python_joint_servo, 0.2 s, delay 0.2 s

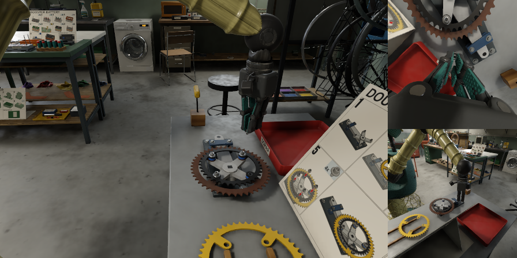R joints 140 -8 -46 100 38 -61 -40, 674 -525 994, 0 0 -100, 29 96 0, 8. Torso joints 505. Base. Camera 75 -714 1312, 74 47 -48, 53 -85 0
arm.servo_j([2.452, -0.141, -0.811, 1.752, 0.667, -1.056, -0.704])
arm.gripper.move(0.008)
torso.move(0.505)
base.move(0.000, 0.000, 0.000)

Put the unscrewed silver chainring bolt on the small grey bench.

arm.servo_j([2.299, -0.203, -0.894, 1.710, 0.843, -1.106, -0.149])
arm.gripper.move(0.007)
